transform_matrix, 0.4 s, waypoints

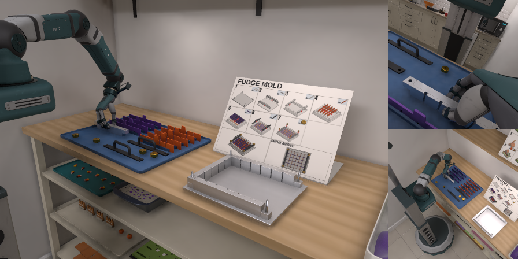R 496 179 884, 2 -35 -94, -100 -1 -1, 16, tips 15 33 124, 24 63 125, 7 63 125. Base. Camera -267 -924 1309, 73 60 -33, 63 -77 0
matrix: 0.006 -1.000 0.018 0.496 -0.936 -0.012 -0.351 0.179 0.351 -0.014 -0.936 0.884; gripper: 0.016; thumb: 0.015 0.033 0.124; index: 0.024 0.063 0.125; middle: 0.007 0.063 0.125
base: 0.000 0.000 0.000

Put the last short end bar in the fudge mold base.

matrix: 0.006 -1.000 0.018 0.495 -0.936 -0.012 -0.352 0.179 0.352 -0.015 -0.936 0.901; gripper: 0.001; thumb: 0.018 0.058 0.114; index: 0.022 0.050 0.121; middle: 0.006 0.049 0.119
